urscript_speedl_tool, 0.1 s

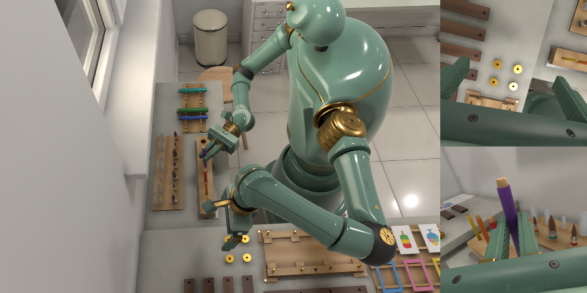R -52 944 640, -66 1 -76, -76 1 66, 13. L 12 827 346, -30 95 -2, -8 0 100, 110. Base. Camera 1809, 0 81 58, 100 0 0

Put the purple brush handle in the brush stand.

speedl(in_tool([-0.021, -0.012, 0.014, 0.01, 0.04, -0.02]), a=5) # right
rq_move(255) # right
speedl(in_tool([0.000, 0.000, 0.000, 0.00, 0.00, 0.00]), a=5) # left
rq_move(0) # left
set_base([0.000, 0.000, 0.00])
